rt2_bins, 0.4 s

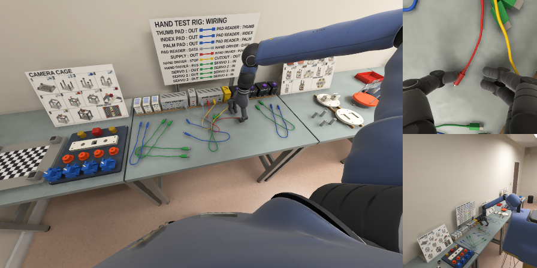R 678 -361 9, 0 -1 -100, 99 13 0, 46, tips 0 -36 160, 15 33 160, -15 33 160. Base. Head -12 52. Camera 129 -23 610, 60 -12 -79, -21 -98 0

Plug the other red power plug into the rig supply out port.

0 128 128 125 128 128 128 189 128 130 127 128 127 128 128 126 127 128 128 128 128 128
